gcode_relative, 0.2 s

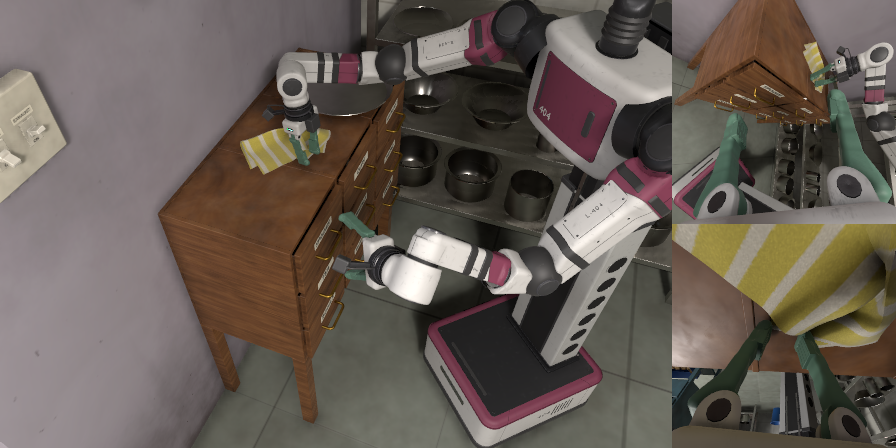R 493 -397 911, -9 8 -99, -82 -58 3, 31. L 549 -4 1008, 15 -87 -47, -12 -49 87, 100. Camera 813 621 1818, -24 -63 -74, -92 38 -3

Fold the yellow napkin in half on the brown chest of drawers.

T1 G91 G1 X0.0 Y0.0 Z0.0 A0.0 B0.0 C0.0 S31.1
